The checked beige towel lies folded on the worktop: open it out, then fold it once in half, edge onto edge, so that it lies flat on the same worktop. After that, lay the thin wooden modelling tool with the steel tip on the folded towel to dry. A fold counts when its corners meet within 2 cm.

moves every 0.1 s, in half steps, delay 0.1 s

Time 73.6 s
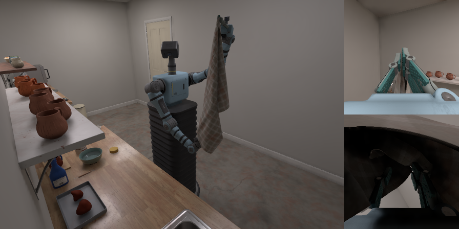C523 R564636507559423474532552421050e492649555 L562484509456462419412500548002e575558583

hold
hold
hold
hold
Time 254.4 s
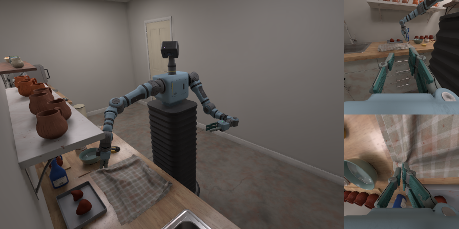C523 R390677480472594519542530414010e409597523 L563656545410500455455500590036e574642613

R544498535530450467512
R545496537530450467500
R541496540528452466517
R542494543529450465500
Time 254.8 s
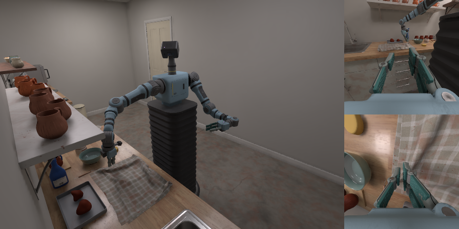C523 R399677486484594530575531442006e409597523 L563656545410500455455500590036e574642613

R542494547529450465516
R545494553529452465500
R546498560529452465500
R544502563527452464500
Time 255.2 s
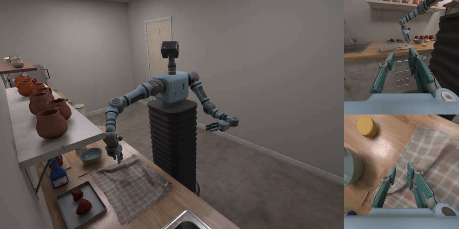C523 R408676495493590544595519477028e409597524 L563656545410500455455500590036e574642613

R537512565523452462500
R527524562516450459500
R519530552510456463500
R513528539505464469500
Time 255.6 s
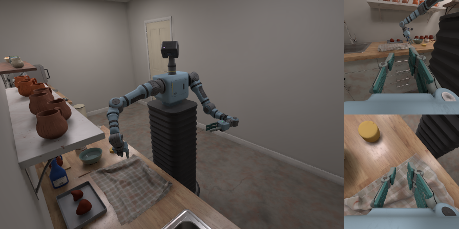C523 R415679508497583555599495513028e408597525 L564656545410500455455500590036e574642613

R509520524502478481500
R503510512501490492500
hold
hold
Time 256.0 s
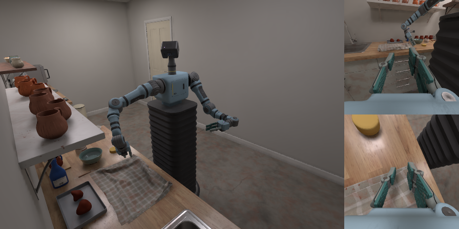C523 R417683513499582557593480530028e407599527 L563655545410500455455500590036e574642613

hold
R500502500
R499506497
R499510497
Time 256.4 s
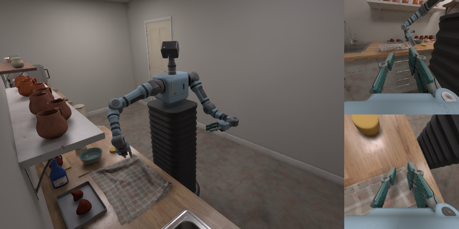C523 R417683513499582557593480530028e407600527 L563656545410500455455500590036e574642613

R500512500
R502512501
R502512501
R500512500
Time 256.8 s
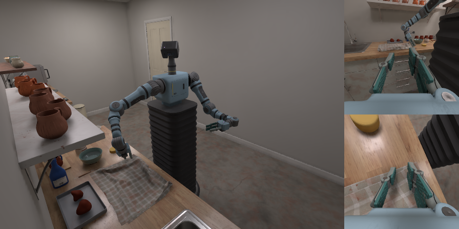C523 R417686513500582557593480530028e407605529 L563656545410500455455500590036e574642613

R500512500
R500508500
R500500500500500500500
hold
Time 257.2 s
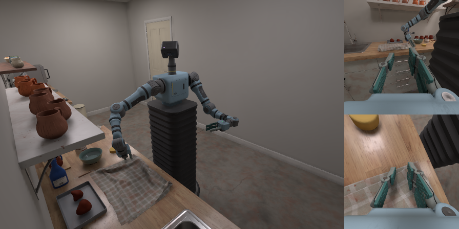C523 R417687513499582557593480530028e408608530 L564656545410500455455500590036e574642613

hold
hold
hold
hold
R500502500498500499500
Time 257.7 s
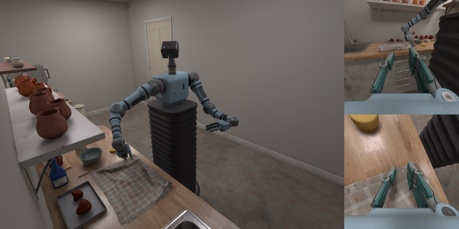C523 R417687513499582558593480529028e408608530 L564656545410500455455500590036e574642613

R500504500
hold
R500504500
hold
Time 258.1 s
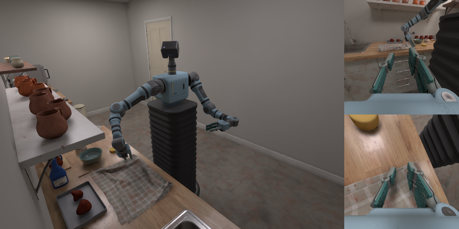C523 R417687513499582557593480530028e408608530 L564655545410500455455500590036e574642613

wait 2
R503504503499492502500
R505504504498484504506
R508504508498482505500
R508504508497484503512
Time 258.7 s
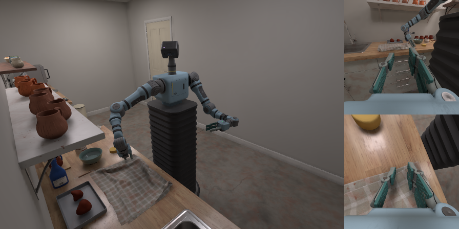C523 R417687513495582556592482535029e408607530 L564656545410500455455500590036e574642613

R507504510497486503500
R505504509498488504506
R505504509498490504500
R505504509499490502506
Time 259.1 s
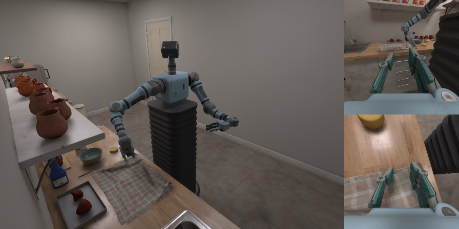C523 R419687515487583554588486544046e407606530 L564656545410500455455500590036e574642613

hold
R501504503500498500500
hold
hold
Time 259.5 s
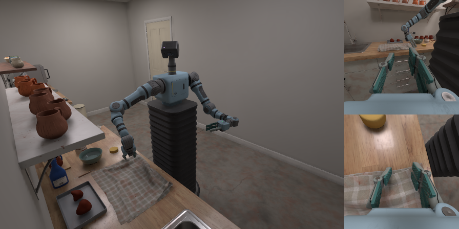C523 R420687516483584552587487548052e407606530 L564656545410500455455500590036e574642613

hold
R501504507500498500508
R504504511500496500514
R505506513499494502500
R505504513499494502506
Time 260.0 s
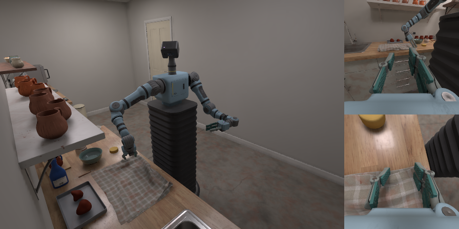C523 R420688517482584552586487550066e406605530 L564656545410500455455500590036e574642613

R504504515
R504504515500498500506
R504506515500496500500
R505506513499496502504
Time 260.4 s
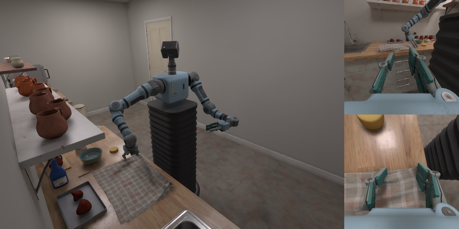C523 R421688519480584551584489552079e406604530 L564656545410500455455500590036e574642613

R505506513
R505504513500498500500
R502504510
hold
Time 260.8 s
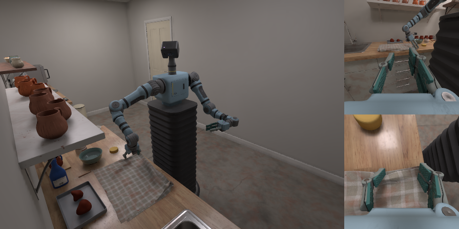C523 R422688521477584549583490554083e406604530 L564656545410500455455500590036e574642613

hold
hold
hold
R498498504
R501488503
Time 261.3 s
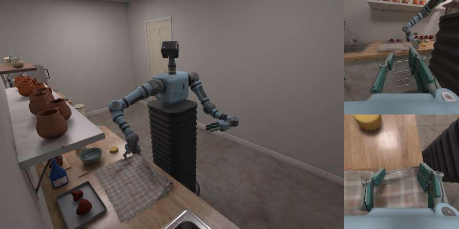C523 R422688521477584549583490555083e406604530 L564656545410500455455500590036e574642613

R508472486502498501500
R519458467504498502500
R528450447503498499500
R533450431500500496500
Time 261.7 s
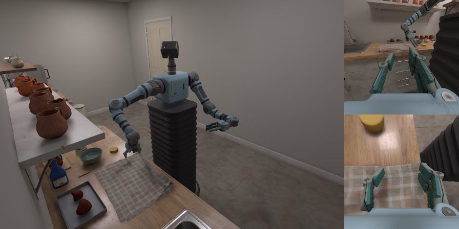C523 R425682517477583550583490555084e407600527 L563655545410500455455500590036e574642613

R537460422493500490500
R540472415487500485492
R542482416482502481500
R546486415480502480485
